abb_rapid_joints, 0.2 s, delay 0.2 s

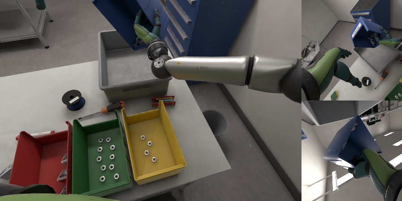R joints 85 6 -107 85 -32 -57 -1, 674 139 311, 86 -8 50, 24 93 -28, 0, tips 12 37 124, 21 49 125, 4 51 124, -12 52 122, -28 51 109. L joints -9 121 38 115 101 -75 51, 455 320 444, 0 0 -100, -99 -15 0, 96, tips 15 12 123, 21 -106 124, 4 -106 125, -13 -107 122, -28 -104 102. Camera 120 17 590, 55 13 -82, 23 -97 0
T_ROB_R: MoveAbsJ [85.4,6.1,-106.8,84.7,-32.4,-57.4,-1.3], vmax, fine, tool0;
T_ROB_R: g_MoveTo 0.0;
T_ROB_R: Set_thumb [12.4,36.9,123.6];
T_ROB_R: Set_index [20.9,48.9,124.5];
T_ROB_R: Set_middle [4.1,51.5,123.7];
T_ROB_R: Set_ring [-12.4,52.4,122.4];
T_ROB_R: Set_little [-27.5,50.8,108.8];
T_ROB_L: MoveAbsJ [-8.8,120.7,38.2,114.9,101.0,-75.0,51.4], vmax, fine, tool0;
T_ROB_L: g_MoveTo 96.0;
T_ROB_L: Set_thumb [15.0,11.9,123.1];
T_ROB_L: Set_index [21.1,-105.6,124.2];
T_ROB_L: Set_middle [4.0,-106.2,125.3];
T_ROB_L: Set_ring [-12.6,-106.9,121.5];
T_ROB_L: Set_little [-28.2,-104.3,102.2];

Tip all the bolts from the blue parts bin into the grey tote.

T_ROB_R: MoveAbsJ [84.5,4.4,-110.7,81.9,-49.0,-61.2,-0.9], vmax, fine, tool0;
T_ROB_R: Set_thumb [13.2,66.4,109.7];
T_ROB_R: Set_index [20.0,42.1,120.6];
T_ROB_R: Set_middle [4.8,41.5,118.6];
T_ROB_R: Set_ring [-11.1,41.1,117.1];
T_ROB_R: Set_little [-27.5,47.4,107.6];
T_ROB_L: MoveAbsJ [-8.7,120.7,38.2,114.9,101.0,-75.0,51.4], vmax, fine, tool0;
